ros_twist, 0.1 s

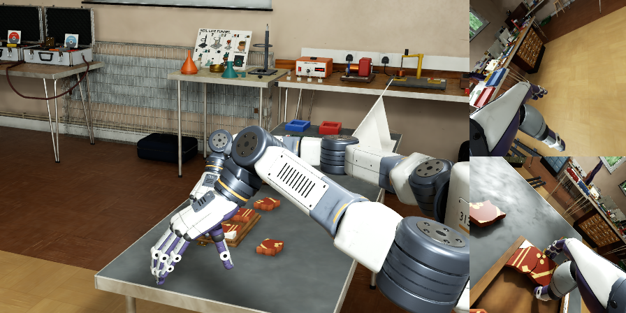R 458 -648 31, 4 -4 -100, 56 83 -1, 72, tips 15 3 124, 24 91 125, 7 89 125, -10 40 60, -22 40 54. L 619 -88 218, 0 0 -100, -100 0 0, 96, tips 15 12 123, 21 -106 124, 4 -106 125, -13 -107 122, -28 -104 102. Base. Camera 796 766 688, -26 -92 -30, -96 27 2

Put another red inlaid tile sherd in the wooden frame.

right_twist: {linear: {x: 0.000, y: 0.000, z: 0.015}, angular: {x: 0.00, y: 0.00, z: 0.00}}
right_gripper: {position: 0.071}
right_thumb: {thumb_x: 0.000, thumb_y: 0.000, thumb_z: 0.000}
right_index: {index_x: 0.000, index_y: 0.000, index_z: 0.000}
right_middle: {middle_x: 0.000, middle_y: 0.000, middle_z: 0.000}
right_ring: {ring_x: 0.000, ring_y: 0.000, ring_z: 0.000}
right_little: {little_x: -0.002, little_y: -0.006, little_z: 0.020}
left_twist: {linear: {x: 0.000, y: 0.000, z: 0.000}, angular: {x: 0.00, y: 0.00, z: 0.00}}
left_gripper: {position: 0.096}
left_thumb: {thumb_x: 0.000, thumb_y: 0.000, thumb_z: 0.000}
left_index: {index_x: 0.000, index_y: 0.000, index_z: 0.000}
left_middle: {middle_x: 0.000, middle_y: 0.000, middle_z: 0.000}
left_ring: {ring_x: 0.000, ring_y: 0.000, ring_z: 0.000}
left_little: {little_x: 0.000, little_y: 0.000, little_z: 0.000}
cmd_vel: {linear: {x: 0.000, y: 0.000}, angular: {z: 0.00}}
